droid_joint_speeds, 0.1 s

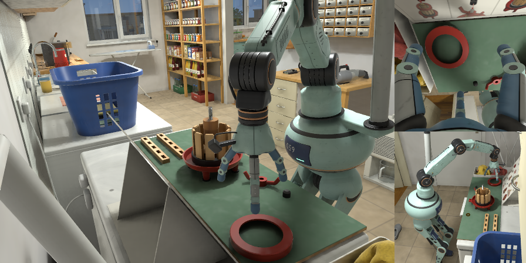R joints -37 44 66 -5 65 157, 492 374 124, -1 0 -100, -48 -88 0, 142, tips 0 -83 147, 71 41 147, -71 41 147. Torso joints 280. Base. Camera 808 881 473, -33 -88 -34, -93 37 -6

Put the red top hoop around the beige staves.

[-0.06, 0.43, -0.32, -0.01, -0.10, 0.08, 0.00, 0.000, 0.000, 0.000, 0.000, 0.000, 0.000, 0.000, 0.000, 0.000, 0.000, 0.000, 0.000, 0.00]
